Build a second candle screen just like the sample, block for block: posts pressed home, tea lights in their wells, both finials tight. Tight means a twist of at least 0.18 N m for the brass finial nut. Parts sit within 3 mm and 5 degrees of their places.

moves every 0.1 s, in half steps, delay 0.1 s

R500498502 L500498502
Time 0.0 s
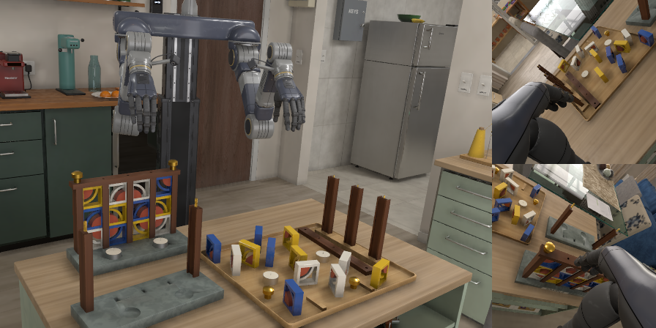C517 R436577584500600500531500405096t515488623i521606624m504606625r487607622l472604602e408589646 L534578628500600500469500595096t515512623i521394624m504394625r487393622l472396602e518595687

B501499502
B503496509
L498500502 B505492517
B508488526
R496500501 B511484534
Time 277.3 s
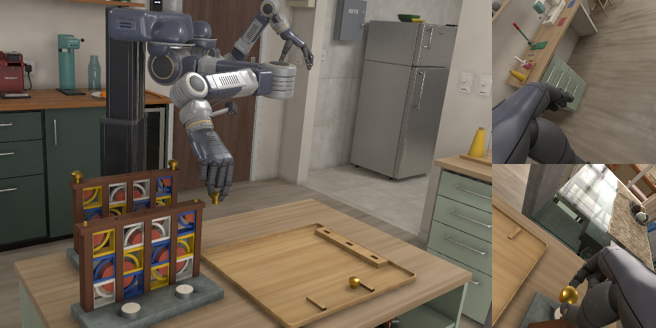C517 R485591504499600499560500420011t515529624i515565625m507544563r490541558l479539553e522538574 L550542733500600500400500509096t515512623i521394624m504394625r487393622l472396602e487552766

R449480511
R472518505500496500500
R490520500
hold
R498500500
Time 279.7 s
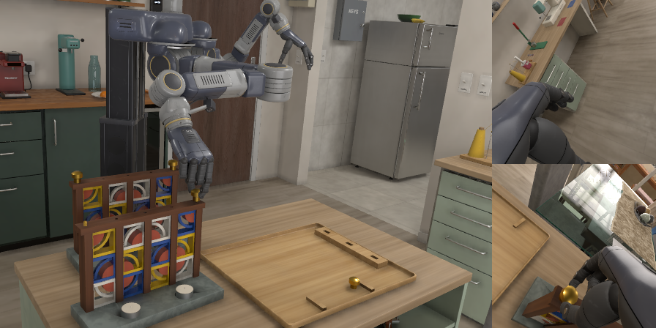C517 R478595505500600500563500423011t515529624i515565625m507543565r490540559l479539554e519540566 L550542733500600500400500509096t515512623i521394624m504394625r487393622l472396602e487551766

R496502501500500498500t501511497i501489497m500500504r499501502l500501502
Rt501512497i502487496m500500497r500500497l501501497
Rr500500497l501500497
Rm500500497r500500497l500500498
R498502500t501510498i501491498m500500501r500500501l500500501
Rt500500499i500501500m500500503r500500503l500500502
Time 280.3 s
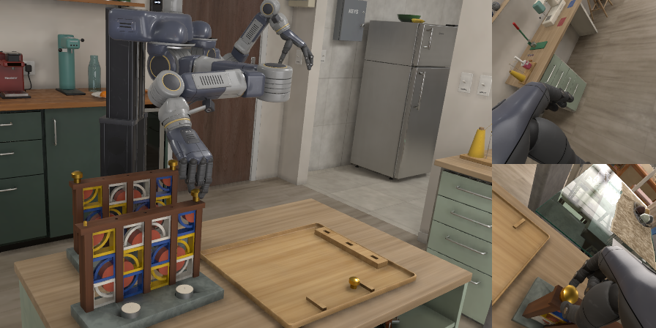C517 R478595505501600500563500423010t515530624i515565625m507543568r490540560l479540555e519540566 L550542733500600500400500509096t515512623i521394624m504394625r487393622l472396602e487552766

Rt500495500i500505500m500500504l500500503
Rt496496500i504504500m500500504r500500503l500500503
Rt490499500i510500500r500500503
Rt485504500i514495500m500501503l501500502
Rt486507500i513493500r500500502
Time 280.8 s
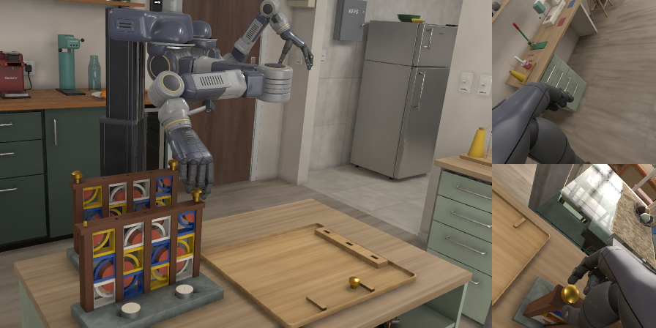C517 R478595506501600500563500423013t506527624i525568626m507543573r490540565l479539559e519540566 L550542733500600500400500509096t515512623i521394624m504394625r487393622l472396602e487552766

Rt493508500i506492499
Rt502510500i498491499m500500501r500500501l500500501
Rt509512499i494488497r500500501
Rt511508500i494491498m500500501l500500501
Rr500500501
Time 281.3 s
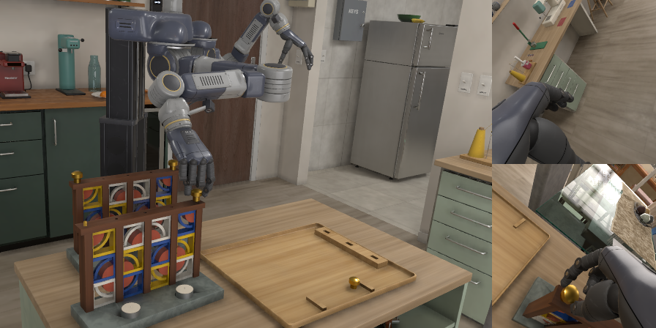C517 R478595506501600500563500423000t501536624i529559625m507544575r490540567l479539560e519540566 L550542733500600500400500509096t515512623i521394624m504394625r487393622l472396602e487551766

Rt510506499i495493498m500500501l500500501
Rt510506498i494493497
Rt511507497i493493496
Rt512508497i493492496
Rt512509497i494491497r500500501
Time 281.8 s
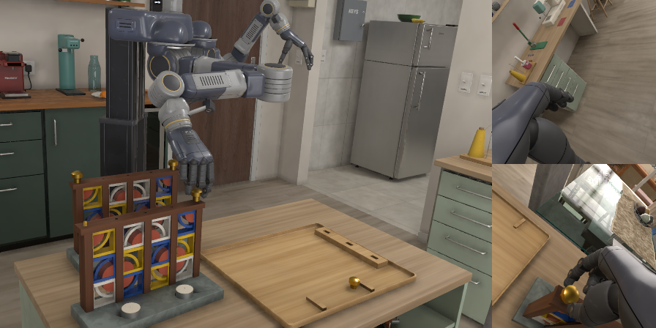C517 R478595506501600500563500423006t506532624i523563625m507544576r490540568l479539561e519540566 L550542733500600500400500509096t515512623i521394624m504394625r487393622l472396602e487551766

Rt512510497i495490497
hold
Rt506500500i497500500m500500501
Rt503498499i498503500
Rt502496499i498505500
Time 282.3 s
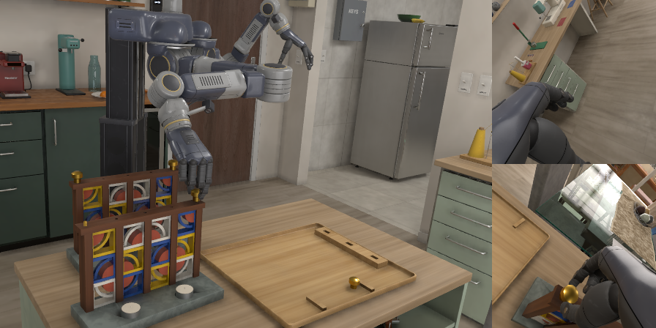C517 R478595505501600500563500423012t515528625i515567626m507544577r490540568l479539561e519540566 L550542733500600500400500509096t515512623i521394624m504394625r487393622l472396602e487551766

Rt499497499i500503499
Rt492498500i507501500
Rt486503500i513497500
Rt484507500i515493500
Rt489509500i510492500
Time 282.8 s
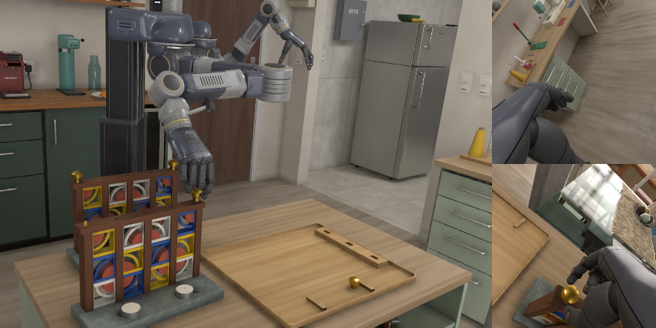C517 R478595506501600500563500423012t503528624i527567626m507544577r490540568l479539561e519540566 L550542733500600500400500509096t515512623i521394624m504394625r487393622l472396602e487551766

Rt498510500i502491499
Rt506511499i496489498
Rt510511499i494489497
Rt510506500i495492498
Rt510506499i495493497
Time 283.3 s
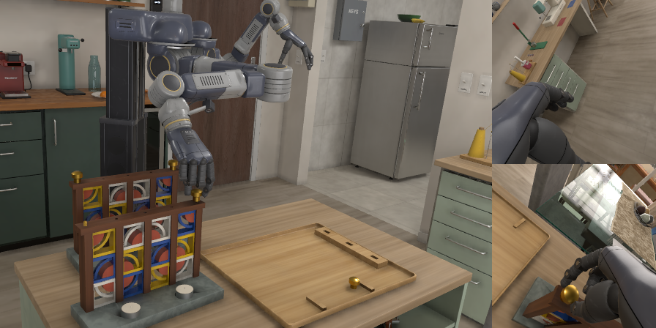C517 R478595506501600500563500423001t501536624i528560625m507544577r490540568l479539561e519540566 L550542733500600500400500509096t515512623i521394624m504394625r487393622l472396602e487551766

Rt510506499i494493497
Rt511506498i493493497
Rt512507498i493492497
Rt513508497i494492497
Rt512510497i494490497
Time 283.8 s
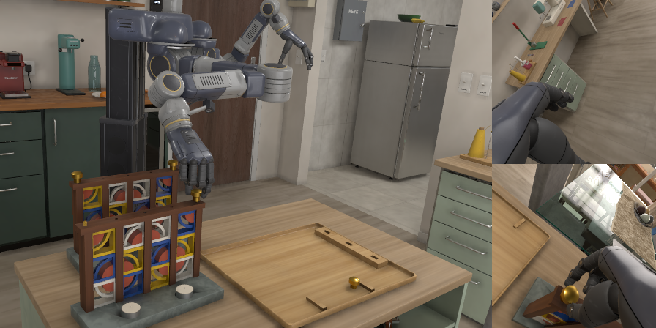C517 R478595505501600500563500423007t507531624i522564626m507544577r490540568l479539561e519540566 L550542733500600500400500509096t515512623i521394624m504394625r487393622l472396602e487551766

Rt511511497
Rt508512496
Rt503499499i498501499
Rt502496499i499504499
Rt501496500i499504500
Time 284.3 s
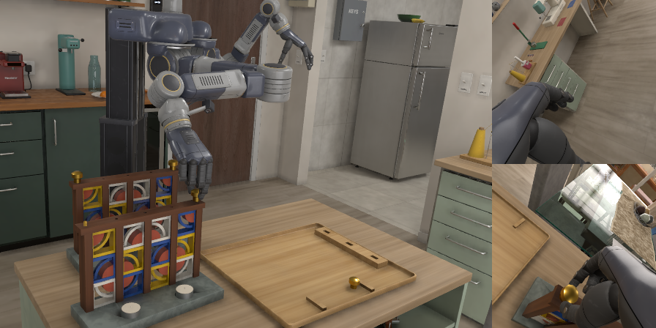C517 R478595505501600500563500423011t516529624i515566626m507544577r490540568l479539561e519540566 L550542733500600500400500509096t515512623i521394624m504394625r487393622l472396602e487551766

Rt495497500i504503500
Rt488501500i511499500
Rt483505500i515495500
R498500498t486508500i513493500
Rt495509500i506492500
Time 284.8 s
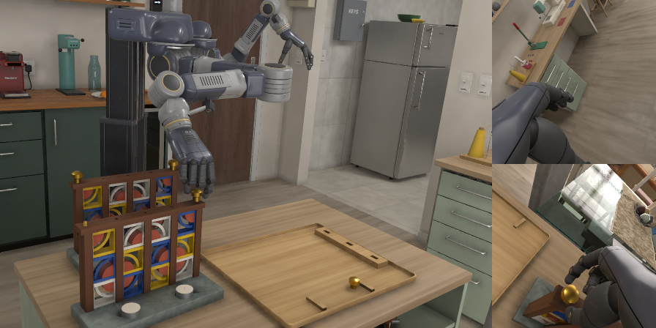C517 R478595506501600500563500423012t503528624i527567626m507544577r490540568l479539561e519540566 L550542733500600500400500509096t515512623i521394624m504394625r487393622l472396602e487551766

Rt504511499i498490498
Rt509512499i493488497
Rt510507500
Ri495492498
Rt510506499i495493498
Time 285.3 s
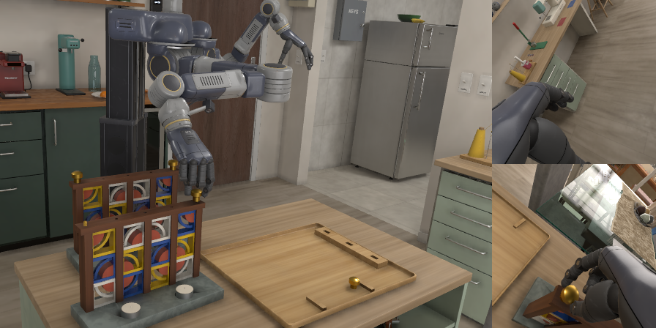C517 R478595506501600500563500423002t502535625i528560626m507544577r490540568l479539561e519540566 L550542733500600500400500509096t515512623i521394624m504394625r487393622l472396602e487551766

Rt511507498i495493497
Rt511507497i493493496
Rt512508497i493492496
Rt512509497i493491497
Rt511511496i495490497
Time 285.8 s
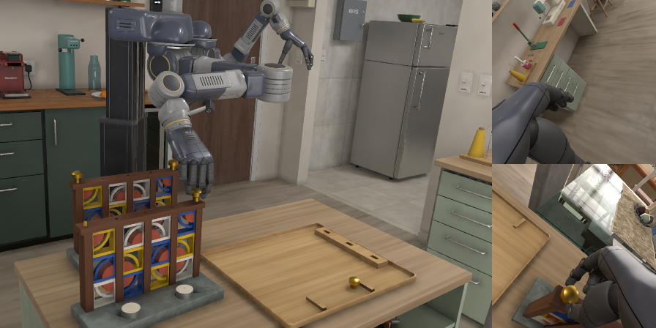C517 R478595505501600500563500423008t509531624i521564625m507544577r490540568l479539561e519540566 L550542733500600500400500509096t515512623i521394624m504394625r487393622l472396602e487552766

Rt509512496
Rt505500500i498500500
Rt503497500i499503500
Rt502496500i499505500
Rt498497500i502504500
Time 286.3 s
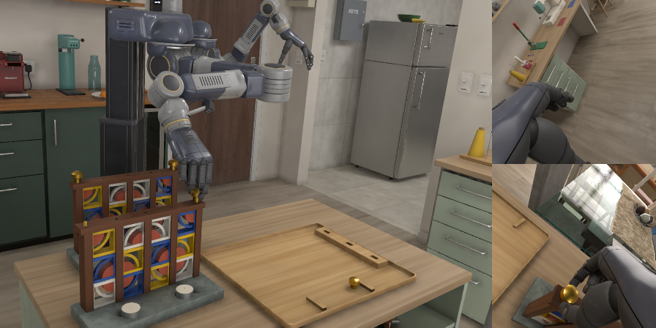C517 R478595505501600500563500423014t517527624i515568626m507544577r490540568l479539561e519540566 L550542733500600500400500509096t515512623i521394624m504394625r487393622l472396602e487551766

Rt491499500i508501500
Rt485504500i514496500
Rt484508500i514492500
Rt490509499i508492499
Rt500510499i501491499
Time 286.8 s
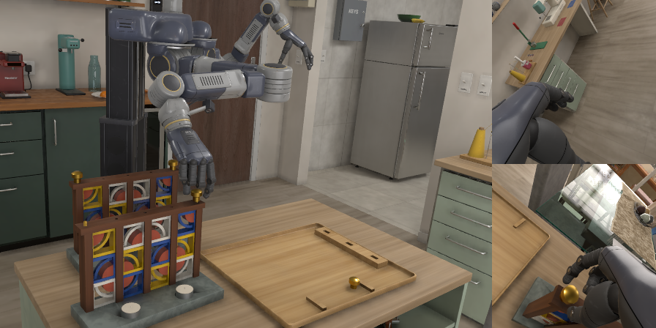C517 R478595505501600500563500423007t499532625i531563626m507544577r490540568l479539561e519540566 L550542733500600500400500509096t515512623i521394624m504394625r487393622l472396602e487551766

Rt508511499i495489498
Rt510511498i494489497
Rt510506500i495492498
Rt510506499i495493497
Rt510506499i494493497
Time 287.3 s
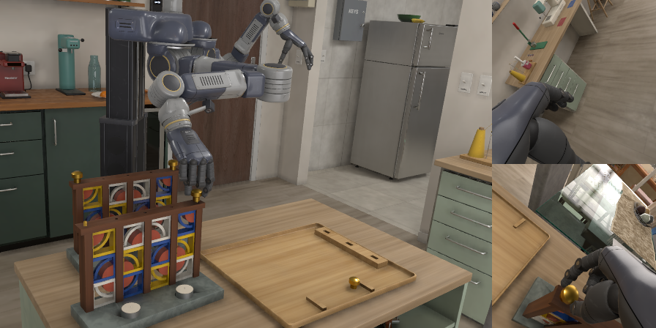C517 R478595505501600500563500423001t502536624i528560626m507544577r490540568l479539561e519540566 L550542733500600500400500509096t515512623i521394624m504394625r487393622l472396602e487551766

Rt511506498i493493497
Rt512507498i493492497
Rt512509497i493492497
Rt512510497i494491497
Rt511511496
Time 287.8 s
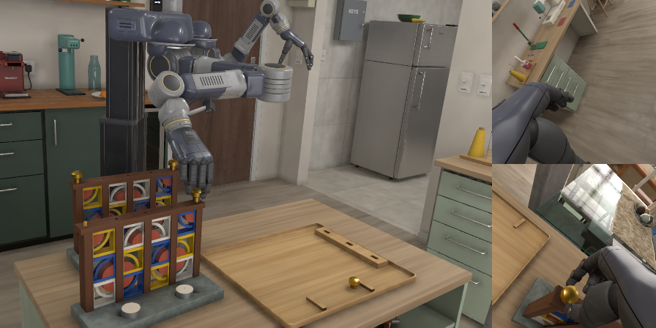C517 R478595505501600500563500423009t510530625i518565626m507544577r490540568l479539561e519540566 L550542733500600500400500509096t515512623i521394624m504394625r487393622l472396602e487552766

Rt509512496
Rt504499500i499502500
Rt502496500i499505500
Rt500496500
Rt494498500i505502500
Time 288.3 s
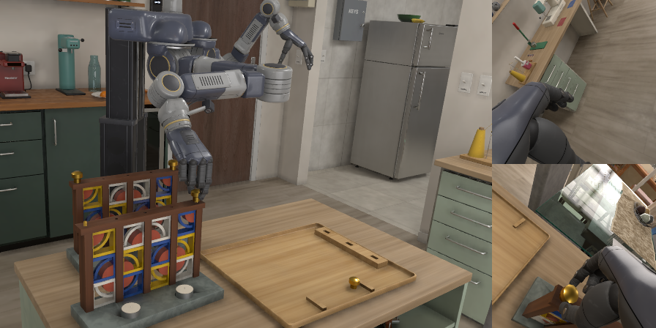C517 R478595505501600500563500423014t516527624i515568626m507544577r490540568l479539561e519540566 L550542733500600500400500509096t515512623i521394624m504394625r487393622l472396602e487551766

Rt487502500i512498500
Rt483506500i515494500
Rt488508499i512492499
Rt496509499i503491499
Rt505511499i497490498
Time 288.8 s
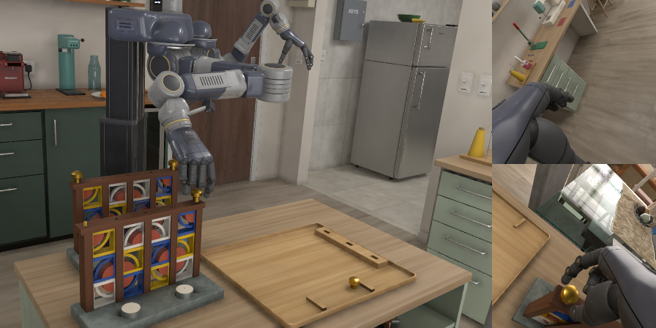C517 R478595505501600500563500423005t499533624i531562625m507544577r490540568l479539561e519540566 L550542733500600500400500509096t515512623i521394624m504394625r487393622l472396602e487551766

Rt509512499i494488497
Rt510507500i495492498
Ri495493498
Rt510505499i494493497
Rt511506498i494493497
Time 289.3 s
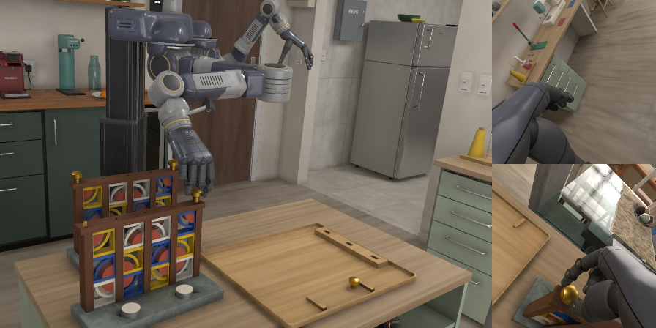C517 R478595505501600500563500423002t503535625i527561626m507544577r490540568l479539561e519540566 L550542733500600500400500509096t515512623i521394624m504394625r487393622l472396602e487551766

Rt511507497i493493496
Rt512508497i493492497
Rt512510497i494491497
Rt511511497i495490497
hold
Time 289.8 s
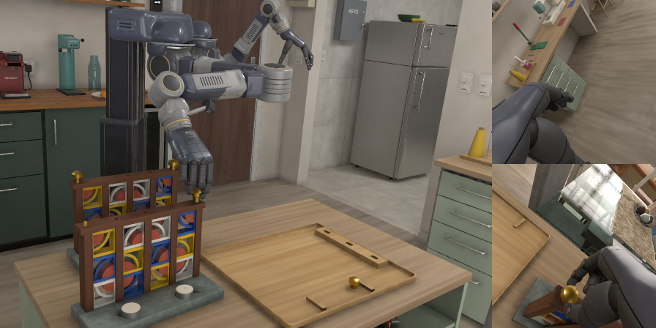C517 R478595505501600500563500423010t512530625i518565626m507544577r490540568l479539561e519540566 L550542733500600500400500509096t515512623i521394624m504394625r487393622l472396602e487551766

Rt504499500i497501500
Rt503497499i499504500
Rt502496499i499505500
Rt497497499i503503499
Rt489500500i509500500
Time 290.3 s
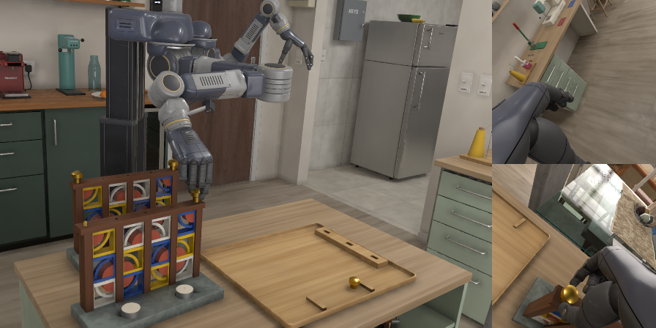C517 R478595506501600500563500423016t516526624i515570625m507544577r490540568l479539561e519540566 L550542733500600500400500509096t515512623i521394624m504394625r487393622l472396602e487551766

Rt484505500i515495500
Rt485508500i514493500
Rt493509500i507492500
Rt502510500i499490499
Rt508512499i494488497
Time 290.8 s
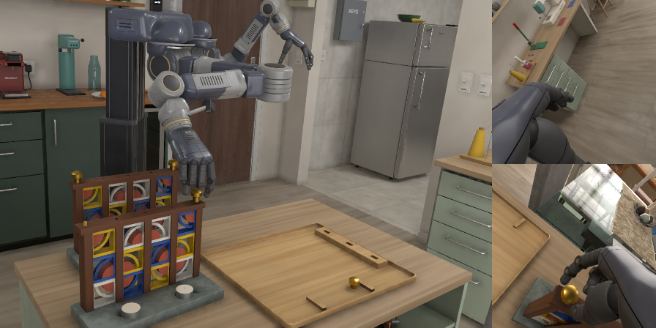C517 R478595505501600500563500423005t499533624i531562625m507544577r490540568l479539561e519540566 L550542733500600500400500509096t515512623i521394624m504394625r487393622l472396602e487551766

Rt510508500
Ri495493497
Rt510506499i495493497
Rt511506498i494493497
Rt511506497i493493497
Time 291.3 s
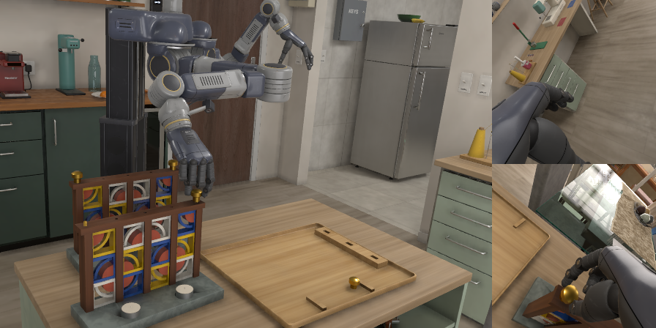C517 R478595506501600500563500423002t503535625i527561625m507544577r490540568l479539561e519540566 L550542733500600500400500509096t515512623i521394624m504394625r487393622l472396602e487551766

Rt512507497i493492497
Rt512509497i493491497
Rt511511497i494491497
Rt510512497i496490497
Rt505500500i497501500
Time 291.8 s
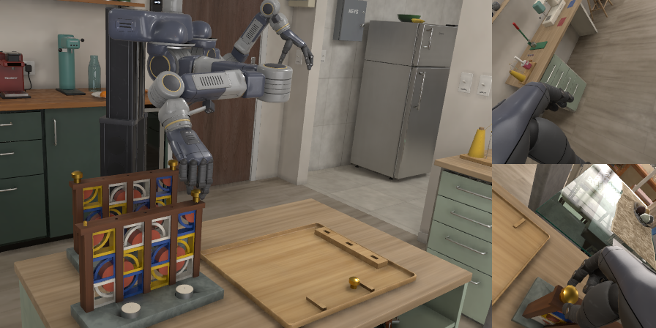C517 R478595505501600500563500423010t513530625i516565626m507544577r490540568l479539561e519540566 L550542733500600500400500509096t515512623i521394624m504394625r487393622l472396602e487551766

Rt504498499i499503500
Rt502496499i499505500
Rt500497499i501503499
R498500500t492499500i507501500
Rt486503500i513497500
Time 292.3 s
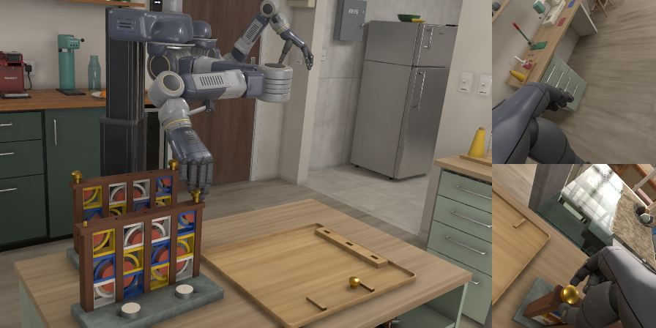C517 R478595506501600500563500423016t515526624i517570625m507544577r490540568l479539561e519540566 L550542733500600500400500509096t515512623i521394624m504394625r487393622l472396602e487551766

Rt483507500i515493500
Rt489508500i510492500
Rt498509500i502491499
Rt506511499i495489498
Rt509512499i493489497
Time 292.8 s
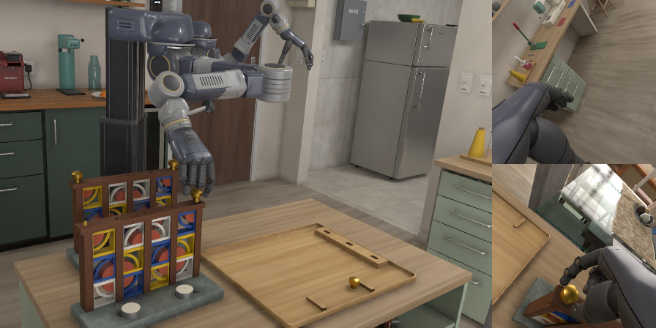C517 R478595506501600500563500423002t500535624i530560625m507544577r490540568l479539561e519540566 L550542733500600500400500509096t515512623i521394624m504394625r487393622l472396602e487551766

Rt510507500i495492498
Rt510506499i495493497
Rt511506499i495493497
Rt511506498i494493497
Rt511507498i493492497
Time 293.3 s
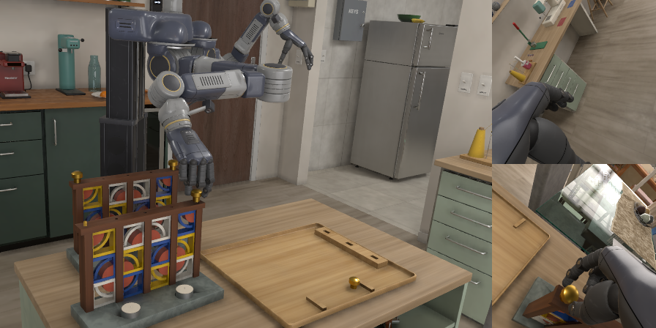C517 R478595506501600500563500423005t504533624i526562626m507544577r490540568l479539561e519540566 L550542733500600500400500509096t515512623i521394624m504394625r487393622l472396602e487551766

Rt512508497i493491497
Rt512510497i494490497
Rt511511496i496490496
Ri498489497
Rt504499499i498501499
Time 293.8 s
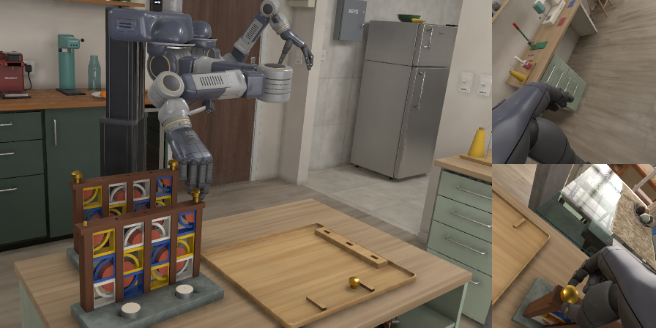C517 R478595505501600500563500423010t515530624i516565626m507544577r490540568l479539561e519540566 L550542733500600500400500509096t515512623i521394624m504394625r487393622l472396602e487552766

Rt502496500i499504500
Rt500496500i499505500
Rt495497500i504503500
Rt488501500i511499500
Rt484505500i515494500
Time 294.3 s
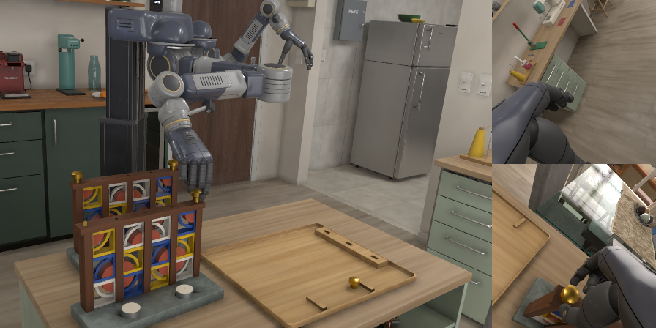C517 R478595506501600500563500423016t514526624i517570626m507544577r490540568l479539561e519540566 L550542733500600500400500509096t515512623i521394624m504394625r487393622l472396602e487551766

Rt486508500i513492500
Rt494509499i505492499
Rt503511499i497490498
Rt509512499i493488497
Rt510507500i494491498
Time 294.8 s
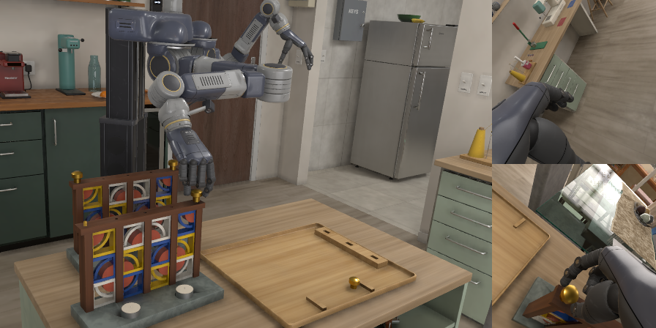C517 R478595506501600500563500423001t500536624i529560625m507544577r490540568l479539561e519540566 L550542733500600500400500509096t515512623i521394624m504394625r487393622l472396602e487551766

Rt510506500i496493498
Rt510506499i495493497
Rt511506498i495493497
Rt511507498i493492497
Rt512508497i493492497
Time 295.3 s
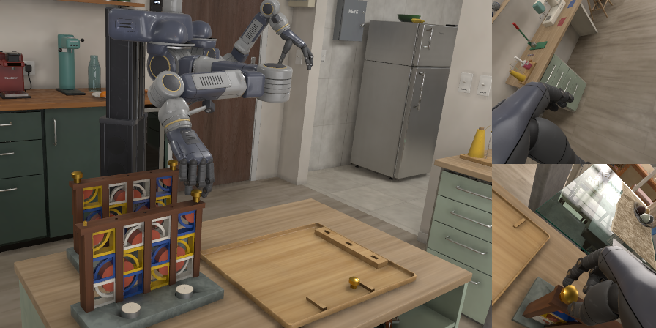C517 R478595505501600500563500423005t505533624i525562626m507544577r490540568l479539561e519540566 L550542733500600500400500509096t515512623i521394624m504394625r487393622l472396602e487552766

Rt512509497i493491497
Rt511510496i494490496
Rt510512497i497489497
Rt505500500i498501500
Rt503497500i500503500
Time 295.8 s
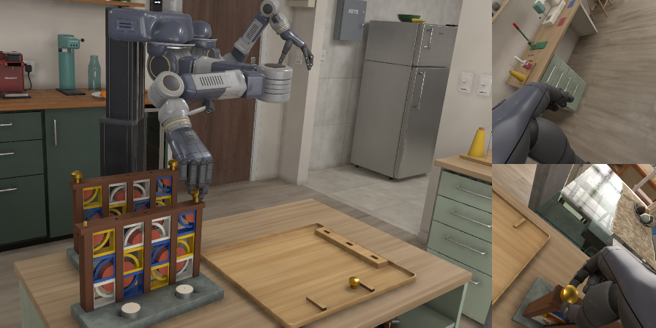C517 R478595505501600500563500423011t515529625i515566626m507544577r490540568l479539561e519540566 L550542733500600500400500509096t515512623i521394624m504394625r487393622l472396602e487551766

Rt502496500i500505500
Rt498497499i502503499
Rt491499500i508501500
Rt484504500i513496500
Rt484507500i514493500
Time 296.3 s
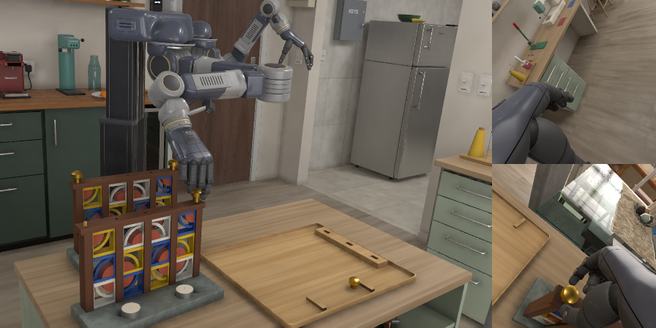C517 R478595506501600500563500423015t508526625i523569626m507544577r490540568l479539561e519540566 L550542733500600500400500509096t515512623i521394624m504394625r487393622l472396602e487551766

Rt491509500i509492500
Rt500510499i501491499
Rt507512499i495489498
Rt509511498i493488497
Rt510506500i495492498
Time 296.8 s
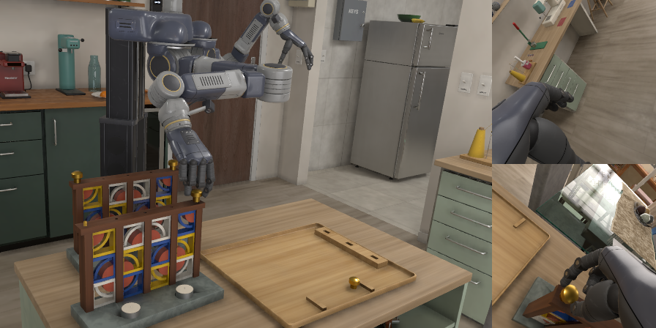C517 R478595506501600500563500423000t501536624i529560625m507544577r490540568l479539561e519540566 L550542733500600500400500509096t515512623i521394624m504394625r487393622l472396602e487551766

Rt510506499i495493497
Rt511506499i495493497
Rt511506498i493493497
Rt512507497i493492496
Rt512508497i493491497
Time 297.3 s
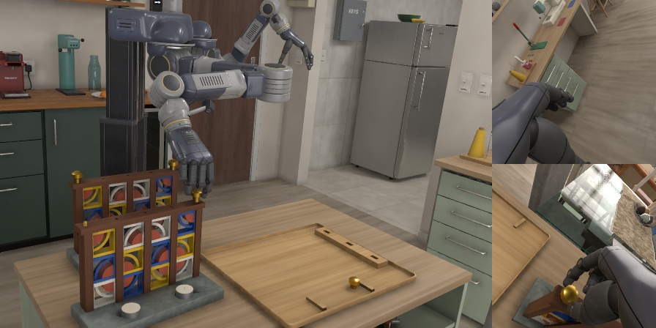C517 R478595505501600500563500423007t506532624i523563626m507544577r490540568l479539561e519540566 L550542733500600500400500509096t515512623i521394624m504394625r487393622l472396602e487551766

Rt512510497i494490497
Rt510511497
Rt508512496
R498500500t503498499i498502499
Rt502495499i499505499
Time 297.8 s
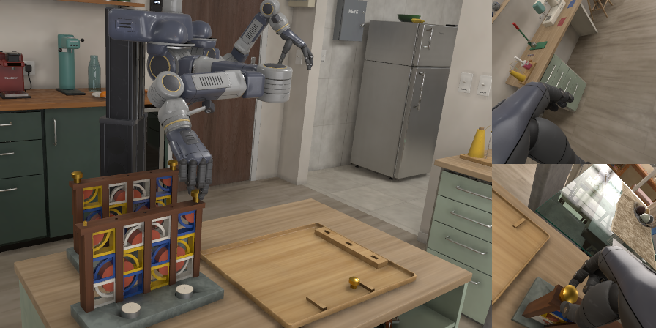C517 R478595505501600500563500423010t515530624i515566626m507544577r490540568l479539561e519540566 L550542733500600500400500509096t515512623i521394624m504394625r487393622l472396602e487551766

Rt500496500
Rt493498500i505502500
Rt487502500i512498500
Rt483507500i515494500
Rt488508500i512492500
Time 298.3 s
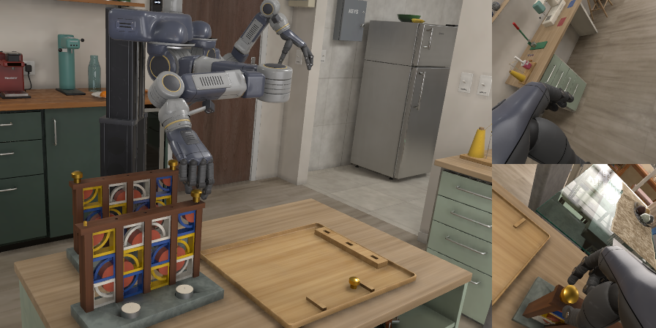C517 R478595506501600500563500423013t504528624i526568625m507544577r490540568l479539561e519540566 L550542733500600500400500509096t515512623i521394624m504394625r487393622l472396602e487551766

Rt496509500i504491500
Rt505511499i497489498
Rt509512499i493488497
Rt510507500i494492498
hold
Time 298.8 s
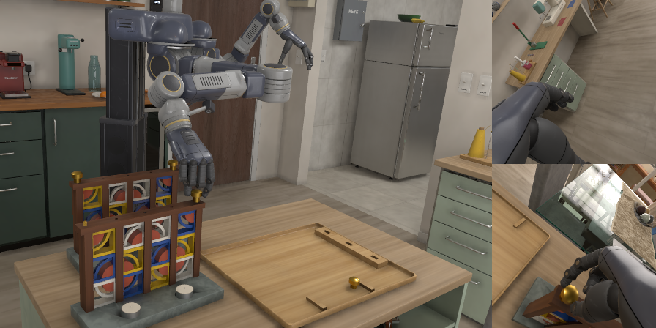C517 R478595506501600500563500423000t501536624i529559625m507544577r490540568l479539561e519540566 L550542733500600500400500509096t515512623i521394624m504394625r487393622l472396602e487552766

Rt511506499i495493497
Rt511507498i494493497
Rt511507497i493492496
Rt512508497i493492497
Rt512509497i494491497
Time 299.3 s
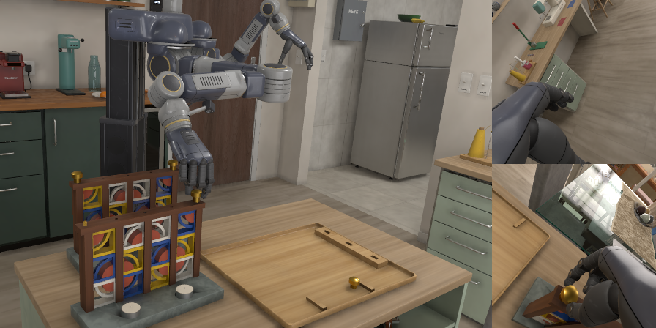C517 R478595505501600500563500423007t507532624i522564626m507544577r490540568l479539561e519540566 L550542733500600500400500509096t515512623i521394624m504394625r487393622l472396602e487552766

Ri495490497
Rt509512496
Rt504500499i498501500
Rt503497499i499504500
Rt501496500i499505500
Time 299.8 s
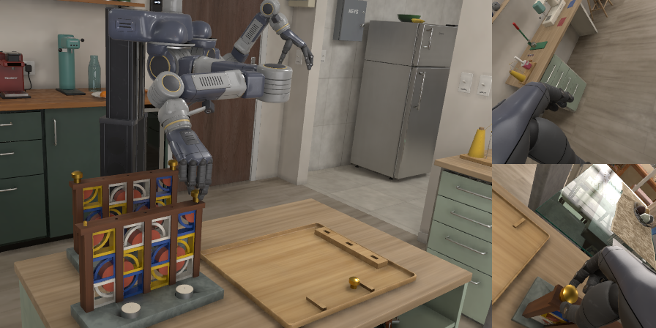C517 R478595505501600500563500423011t515529624i515566626m507544577r490540568l479539561e519540566 L550542733500600500400500509096t515512623i521394624m504394625r487393622l472396602e487551766

Rt497497500i503503500
Rt489500500i509500500
Rt484505500i515495500
Rt485508500i514493500
Rt492509500i507492499
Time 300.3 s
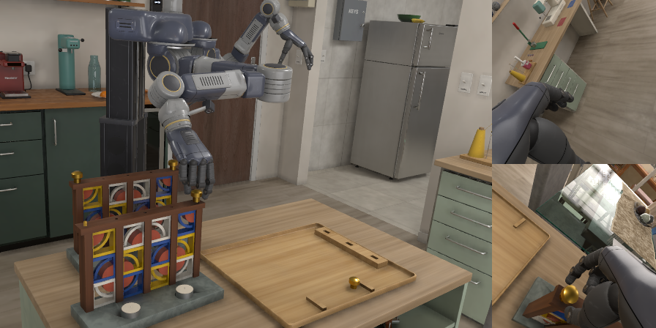C517 R478595505501600500563500423011t501529624i529566626m507544577r490540568l479539561e519540566 L550542733500600500400500509096t515512623i521394624m504394625r487393622l472396602e487551766

Rt502510499i499490498
Rt508512499i494488497
Rt511508500i494491498
Rt510506500
Rt510506499i495493498
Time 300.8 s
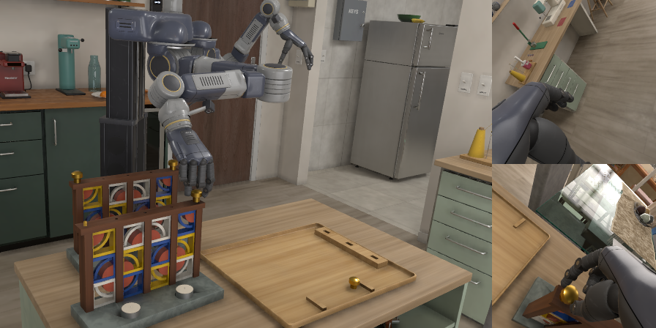C517 R478595505501600500563500423001t502536625i528560625m507544577r490540568l479539561e519540566 L550542733500600500400500509096t515512623i521394624m504394625r487393622l472396602e487551766

Rt510506498i494493497
Rt511507497i493492496
Rt512508497i493492496
Rt512509497i494491497
Rt512510497i495490497
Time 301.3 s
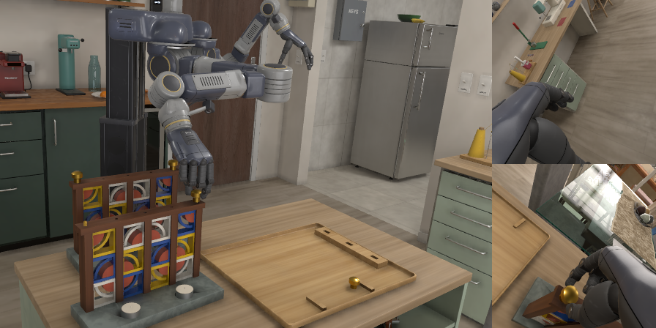C517 R478595505501600500563500423009t509531624i520564625m507544577r490540568l479539561e519540566 L550542733500600500400500509096t515512623i521394624m504394625r487393622l472396602e487552766

hold
Rt505500500i497500500
Rt503498500i499503500
Rt502496500i499505500
Rt500497499i501503499
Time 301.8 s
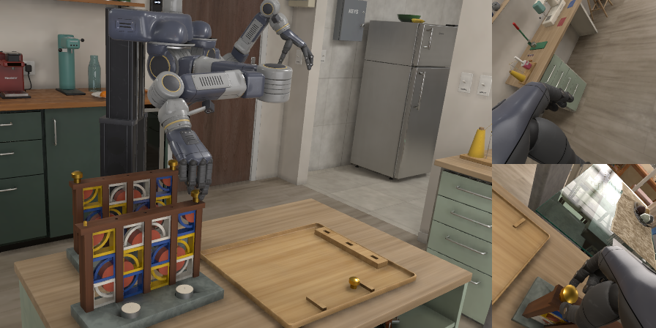C517 R478595505501600500563500423013t516528625i515567626m507544577r490540568l479539561e519540566 L550542733500600500400500509096t515512623i521394624m504394625r487393622l472396602e487551766

Rt492498499i506501499
Rt486503500i513497500
Rt484507500i515494500
Rt489509500i510492500
Rt498510499i502491499
